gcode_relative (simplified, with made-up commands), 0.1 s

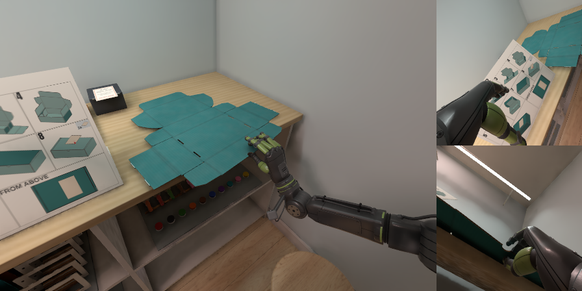R 555 -152 860, 81 58 -1, 1 1 100, 12, tips 15 39 123, 20 81 129, 3 51 126, -12 67 121, -27 85 110. L 299 420 1103, 0 0 -100, -100 0 0, 96, tips 15 12 123, 21 -106 124, 4 -106 125, -13 -107 122, -28 -104 102. Base. Head -6 40. Camera 105 -7 1257, 76 -8 -64, -10 -100 0

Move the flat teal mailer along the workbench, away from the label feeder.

T1 G91 G1 X-0.2 Y0.0 Z-1.3 A0.0 B0.0 C0.0 S0.0
T1 M100 (thumb) 0.0 -4.6 2.0
T1 M100 (middle) -0.8 4.5 3.0
